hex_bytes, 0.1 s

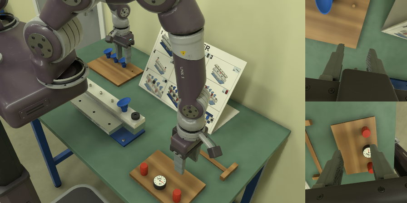R 94 665 510, 0 100 0, -70 0 -72, 50. L -128 708 1115, 0 100 -1, 76 0 -65, 43. Base. Camera 838, 0 65 76, 100 0 0

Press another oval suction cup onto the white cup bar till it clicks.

8008008008008008007818907278398008007E889E800800800
